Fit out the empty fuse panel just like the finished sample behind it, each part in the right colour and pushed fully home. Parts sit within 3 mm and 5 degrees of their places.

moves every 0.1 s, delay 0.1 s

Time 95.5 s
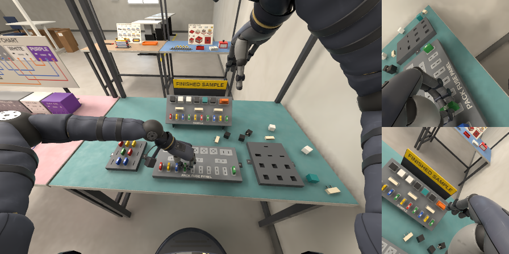C545 R532538341500600500501500600096t515488623i521606624m504606625r487607622l472604602e600532303 L495625317500600500400500508003t515462624i524444624m507444624r490457557l478458551e398555303 E500545

L500508500l500500499
L500507500
L500507500
L500508500
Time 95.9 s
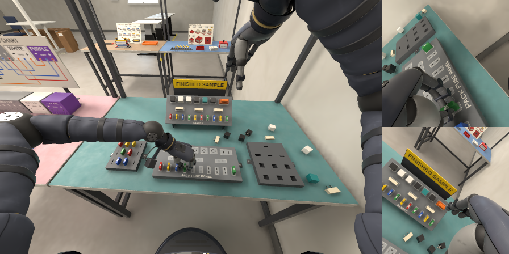C545 R532538341500600500501500600096t515488623i521606624m504606625r487607622l472604602e600532303 L495626317500600500400500508003t515462624i524444624m507444624r490457556l478458551e398556303 E500545

L500510500
L500511500
L499512500t504471486
L499513500
hold
L499513500
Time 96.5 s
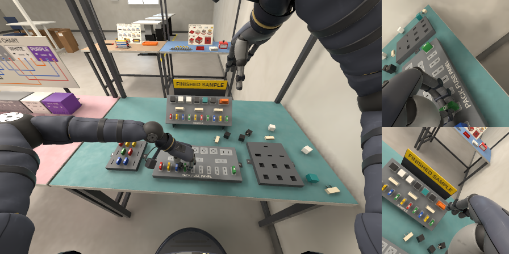C545 R532538341500600500501500600096t515488623i521606624m504606625r487607622l472604602e600533304 L495627317501600500400500508003t515462624i524444624m507444624r490457556l478458551e398557303 E500545

hold
hold
L499510500
L499507500
L500505500
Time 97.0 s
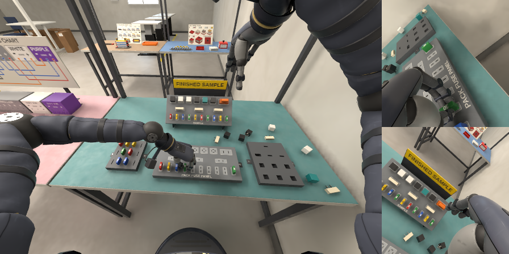C545 R533538341500600500501500600096t515488623i521606624m504606625r487607622l472604602e600533303 L495626317500600500400500508003t515462624i524444624m507444624r490457556l478458551e398557303 E500545

L500502500
L500499500
L500497500
hold
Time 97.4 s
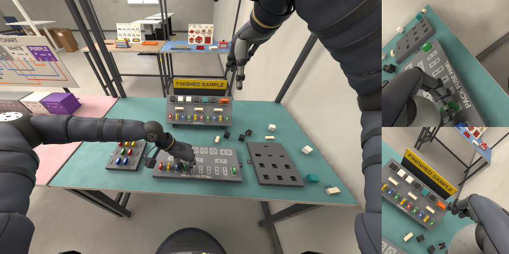C545 R532538341500600500501500600096t515488623i521606624m504606625r487607622l472604602e600532303 L495626317500600500400500508003t515462624i524444624m507444624r490457556l478458551e398556302 E500545

hold
hold
L500499499t502485495i499507498m499507497
L500500499t500501500i500501500m500501500
Lt500502500i500499500m500499500
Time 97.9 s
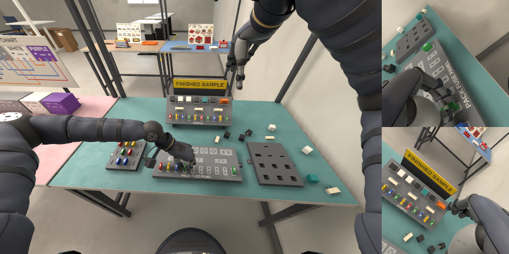C545 R532538341500600500501500600096t515488623i521606624m504606625r487607622l472604602e600532303 L495626316500600500400500508005t515463624i524443625m507443625r490457556l478458551e397556302 E500545

Lt500502500i500497500m500497500
L500501500
hold
L500499500i500501500
L500492500e499492500
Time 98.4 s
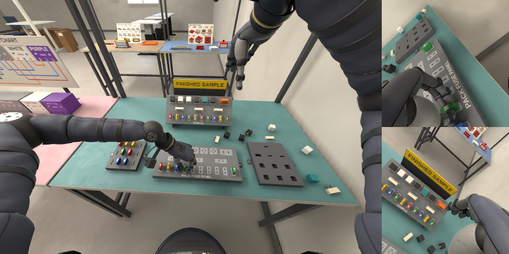C545 R532538341500600500501500600096t515488623i521606624m504606625r487607622l472604602e600532303 L495626316500600500400500508010t515465624i524440625m507441625r490457556l478458551e398556302 E500545

L498484501
L486481506500499500500
L473483512500498500500t500502500i500499500m500499500r500501502l500501501
L465488517r500502506l501502505
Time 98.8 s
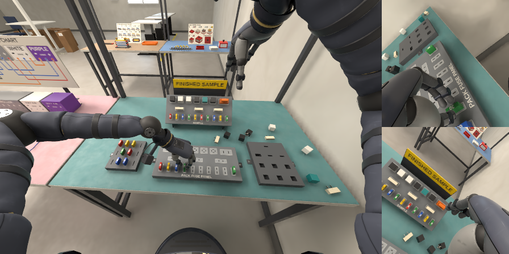C545 R532538341500600500501500600096t515488623i521606624m504606625r487607622l472604602e599532303 L491619318500600500400500507009t515465624i524442625m507441625r490457556l478458551e392553298 E500545

L462494520501499500500i500498500r500501505l501501504
L462499520r500501503l501501506e480501481
L462500520r500502503e484500483
L462500519r500502504l500501504e486502484
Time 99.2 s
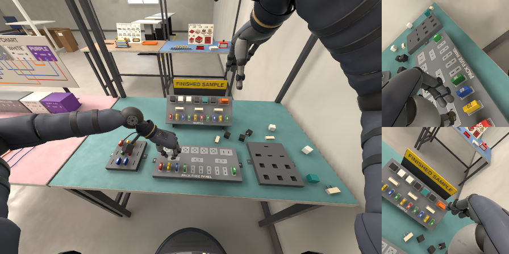C545 R532538341500600500501500600096t515488623i521606624m504606625r487607622l472604602e600532303 L475617327500600501400500506012t515467624i524440625m507440625r490459561l479460556e384554290 E500545

L461501519r500501503l500500502e488503486
L461501520r500500502e490503487
L462500520r500499501e492502490
L462501519r500499501e494500492
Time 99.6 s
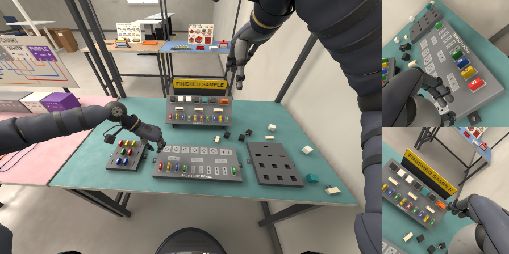C545 R532539341500600500501500600096t515488623i521606624m504606625r487607622l472604602e600533303 L458618335500600501400500506012t515467624i524440625m507440625r490461565l478461559e379555284 E500545

L462501519
L462501520
L462503518
L465506516
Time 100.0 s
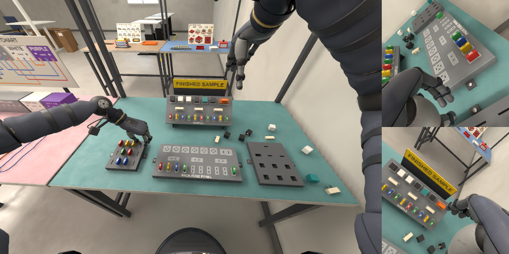C545 R532538341500600500501500600096t515488623i521606624m504606625r487607622l472604602e600532303 L441618344500600501400500506012t515467624i524440625m507440625r490460566l478461559e377556282 E500545

L471508514
L480508510
L488506507
L494502504
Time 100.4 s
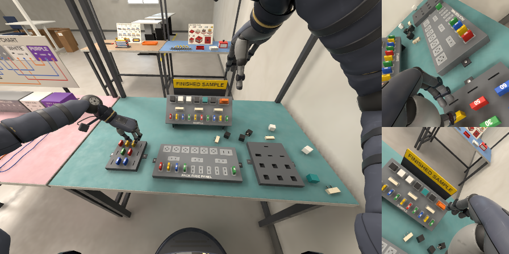C545 R532538341500600500501500600096t515488623i521606624m504606625r487607622l472604602e600532303 L430621349500600501400500506012t515467624i524440625m507440625r490460566l478461559e378558282 E500545

hold
hold
hold
L501502499
L501504500
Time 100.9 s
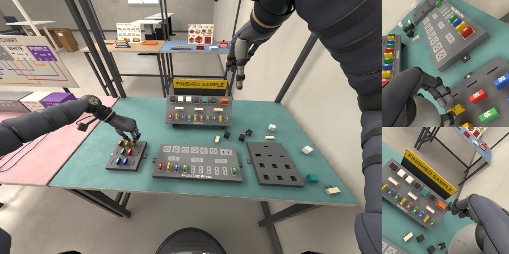C545 R532538341500600500501500600096t515488623i521606624m504606625r487607622l472604602e600532303 L429621350500600501400500506012t515467624i524440625m507440625r490460566l478461559e378558282 E500545

L501507500
L501509500
L501509500e502500503
L501507500
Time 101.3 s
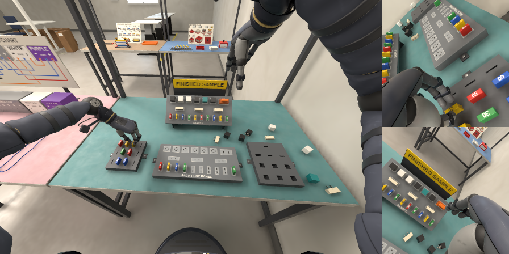C545 R532538341500600500501500600096t515488623i521606624m504606625r487607622l472604602e600532303 L429625350500600501400500506012t515467624i524440625m507440625r490460566l478461559e378559283 E500545

L500504500
L500504499
hold
hold
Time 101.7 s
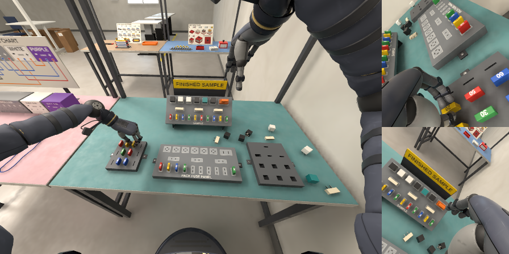C545 R532539341500600500501500600096t515488623i521606624m504606625r487607622l472604602e600533303 L429627349500600501400500506012t515467624i524440625m507440625r490460566l478461559e379560283 E500545

hold
Lt500496500i500503500m500504500
hold
Lt500496500i500503500m500504500
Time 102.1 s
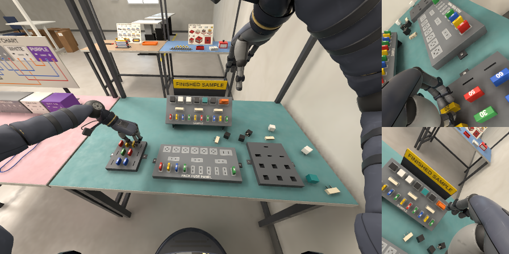C545 R533539341500600500501500600096t515488623i521606624m504606625r487607622l472604602e600533303 L430627349500600501400500506008t515465624i524442625m507442625r490460566l478461559e379560283 E500545

Lt500501500i500504500
Lm500499500
Lt500497499i499500500m500501500
Lt501490498i499500500m499503499r500500499l500500499
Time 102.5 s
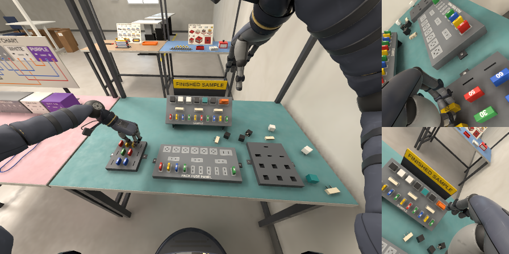C545 R532539341500600500501500600096t515488623i521606624m504606625r487607622l472604602e600533303 L430627349500600501400500506008t515466624i524444625m507443625r490460566l478461559e379560283 E500545

Lt501486496i499502499m499506498r500500497l501500497
Li499504498
L500499500i499506498m500507497r500500497
L500496500r500500497l500500498
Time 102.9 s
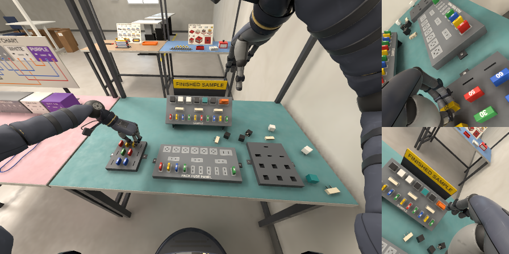C545 R532539341500600500501500600096t515488623i521606624m504606625r487607622l472604602e600533303 L429627349500600501400500506005t515462624i523443625m506443625r490460563l479461556e379560283 E500545

L500492500l500500498
L500489500r500500497l500500498
L500488500499500500500r500500497l500499498
L500487500
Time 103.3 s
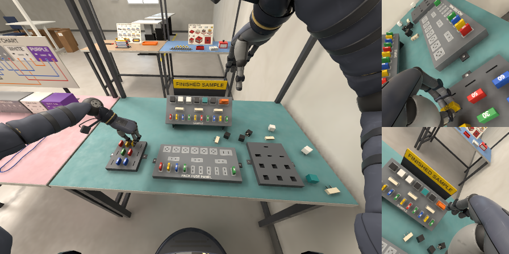C545 R532539341500600500501500600096t515488623i521606624m504606625r487607622l472604602e600533303 L429623349500600500400500506005t515463624i524443625m507443625r491460559l479460554e378558283 E500545

L501487500r499499498l500499498
L500489500
L500491500
L500494500r500499499l500499499
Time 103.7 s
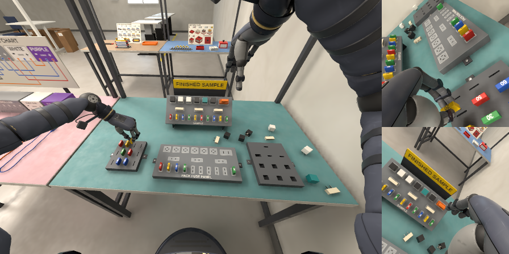C545 R532539341500600500501500600096t515488623i521606624m504606625r487607622l472604602e600533303 L429618350500600500400500506005t515463624i524443625m507443625r490459557l478459552e378557283 E500545

L500496499
hold
L500500500r500498499
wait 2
L508498496501500499500
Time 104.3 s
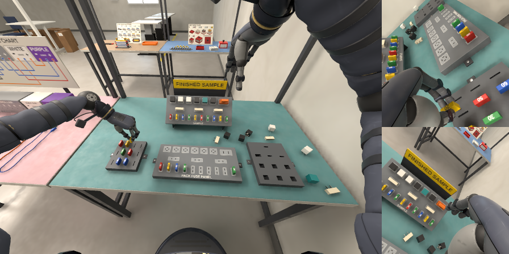C545 R532539341500600500501500600096t515488623i521606624m504606625r487607622l472604602e600533303 L429617350500600500400500506005t515463624i524443625m507443625r490457556l478458551e378557282 E500545

L517496492501500497500
L528495486501499496500e497497496
L537495482501499496500
L542496480501499497500
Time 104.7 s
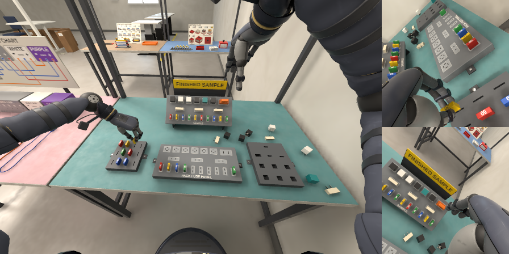C545 R532539341500600500501500600096t515488623i521606624m504606625r487607622l472604602e600533303 L439616345504600501400504505005t515463624i524443625m507443625r490457556l478458551e377556281 E500545

L543499480
L543500481e505497508
L542501481e507496510
L542500481e509496513
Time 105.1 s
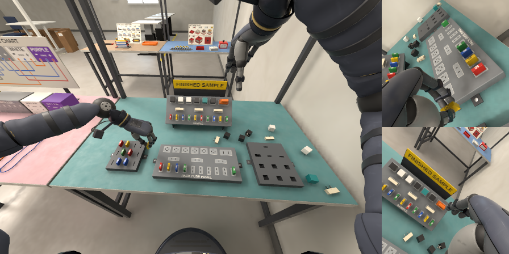C545 R532539341500600500501500600096t515488623i521606624m504606625r487607622l472604602e600532303 L457615337505600502400505504005t515463624i524443625m507443625r490457556l478458551e379555284 E500545

L543500480
L543500481
L543499482
L542501481
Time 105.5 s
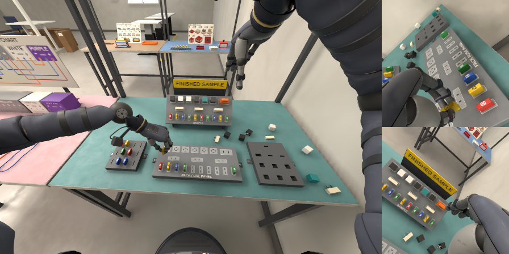C545 R532538341500600500501500600096t515488623i521606624m504606625r487607622l472604602e600532303 L476615329506600502400505504005t515463624i524443625m507443625r490457556l478458551e385553291 E500545

L542501481e521493521
L543500481t500490497e526490523
L542502482
L535509484
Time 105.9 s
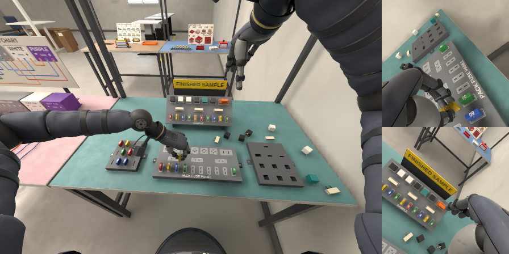C545 R533538341500600500501500600096t515488623i521606624m504606625r487607622l472604602e600532303 L495615320505600502400505505005t515463624i524443625m507444625r490457556l478458551e396550301 E500545

L526515488
L514517493
L504514498
L500508500
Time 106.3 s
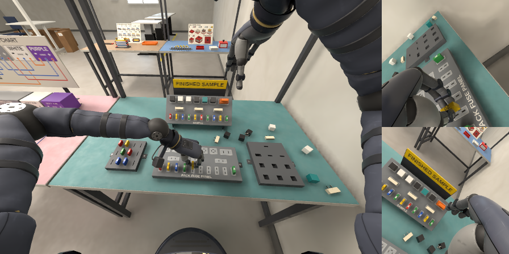C545 R532538341500600500501500600096t515488623i521606624m504606625r487607622l472604602e600532303 L504621316506600502400506505005t515463624i523443625m507444625r490457556l478458551e402553305 E500545

hold
hold
hold
L499500499501500501500
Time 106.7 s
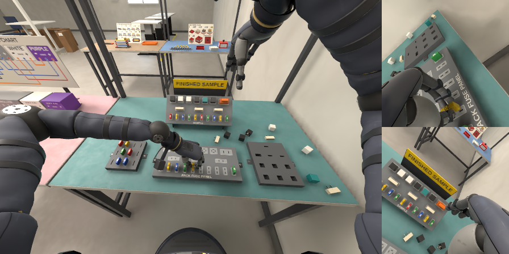C545 R532538341500600500501500600096t515488623i521606624m504606625r487607622l472604602e600532303 L504622316506600502400506504005t515463624i523443625m507444625r490457556l478458551e402553306 E500545

hold
hold
hold
L500500500499501502500
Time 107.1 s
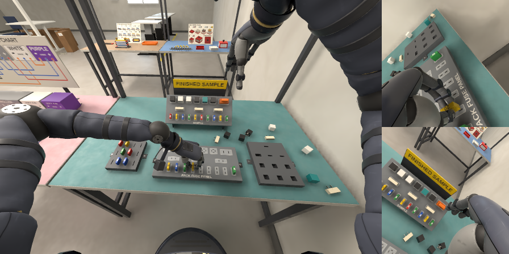C545 R532538341500600500501500600096t515488623i521606624m504606625r487607622l472604602e600532303 L504623316505600503400505504005t515463624i523443625m507444625r490457556l478458551e403553306 E500545

L501500500498501503500
L501501500
hold
L499502499
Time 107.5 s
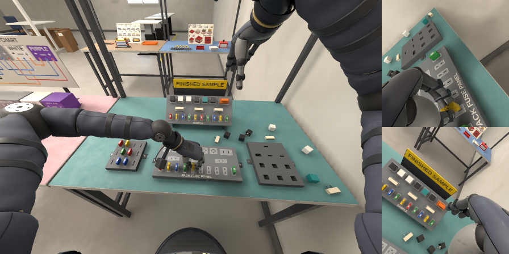C545 R532538341500600500501500600096t515488623i521606624m504606625r487607622l472604602e600532303 L504623316502600501400502505005t515463624i523444625m507444625r490457556l478458551e404552306 E500545

L499502500
L500502500
L500502500
L500502500
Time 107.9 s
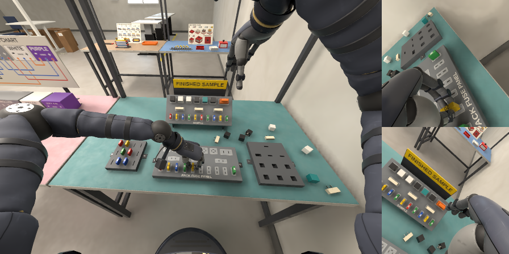C545 R532538341500600500501500600096t515488623i521606624m504606625r487607622l472604602e600532303 L504623316502600501400502505005t515463624i523444625m507444625r490457556l478458551e404553306 E500545

hold
hold
L500503500t501482493i499508496m499510495r500500501
L500505500t503472488i498513494m499514492
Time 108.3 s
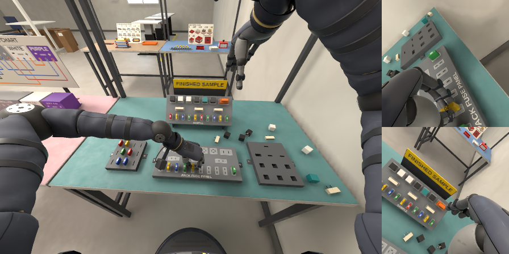C545 R532538341500600500501500600096t515488623i521606624m504606625r487607622l472604602e600532303 L504624316502600501400502505004t515463624i524444625m507444625r490457556l478458551e404553307 E500545

L500505500t503471487i497513494m499515492
L500505500r500500499
L500506499
L500507499
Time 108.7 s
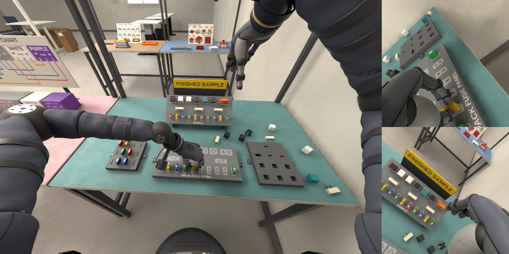C545 R532538341500600500501500600096t515488623i521606624m504606625r487607622l472604602e600532303 L504625316503600501400503505003t515463624i523445624m510445624r490457556l478458551e404554307 E500545

L499507500
L499507500
L500507500
L500508499
